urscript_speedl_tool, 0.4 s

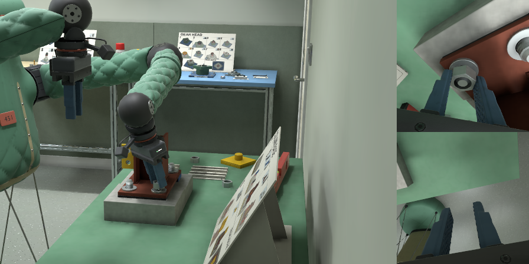R -262 266 1222, 0 100 0, -15 0 -99, 28. L -98 500 1454, 25 95 18, -60 0 80, 30. Camera 602, 0 24 97, 100 -2 0

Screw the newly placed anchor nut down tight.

speedl(in_tool([0.000, 0.000, 0.000, 0.00, 0.00, 0.00]), a=5) # right
rq_move(190) # right
speedl(in_tool([0.000, -0.001, 0.000, 0.01, 0.00, 0.04]), a=5) # left
rq_move(154) # left
